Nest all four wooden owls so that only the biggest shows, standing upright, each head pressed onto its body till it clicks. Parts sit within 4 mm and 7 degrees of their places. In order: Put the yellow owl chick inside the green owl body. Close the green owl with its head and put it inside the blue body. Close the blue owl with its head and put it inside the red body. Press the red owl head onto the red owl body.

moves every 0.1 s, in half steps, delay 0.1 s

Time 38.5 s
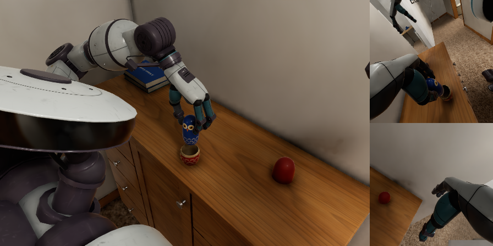C537 R595584334500600500572500569119t521487652i530630654m506630655e558552204 L501615399501600500419500558036t521472653i534416654m508415654e393600473

L499504498
hold
hold
hold
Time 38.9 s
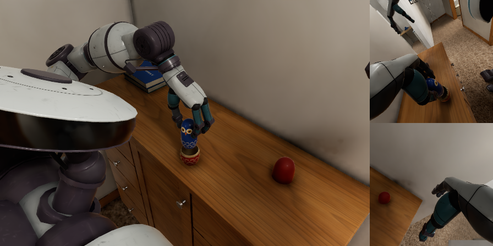C537 R595584334500600500572500569119t521487652i530630654m506630655e558552204 L501616397500600499419500559036t521472653i534416654m508415654e393601473

L500510500
L500524500
L501538497
L501548497
L500548500
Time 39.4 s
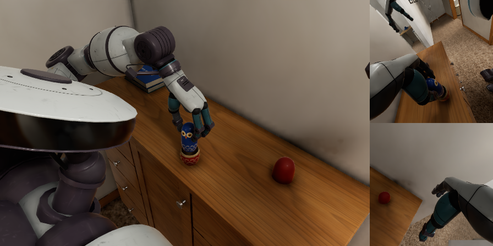C537 R595584334500600500572500569119t521487652i530630654m506630655e558552204 L501621397500600499419500559036t521472653i534416654m508415654e392603473

L500544500t503475494i498513497m500512496
L500534500t501491499i499504499m500504499
L499526498t500501500i500499500m500499500
L500514500e494498499
